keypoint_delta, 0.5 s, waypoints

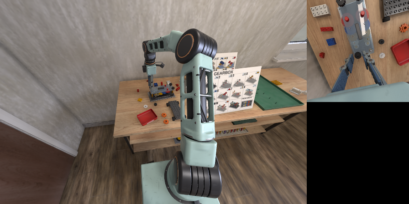R -21 502 627, 0 100 0, 24 0 -97, 33. Base. Head -8 48. Camera 605, 0 74 67, 100 0 0

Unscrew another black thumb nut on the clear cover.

R500499500549500487451500513 B500500500 E501499
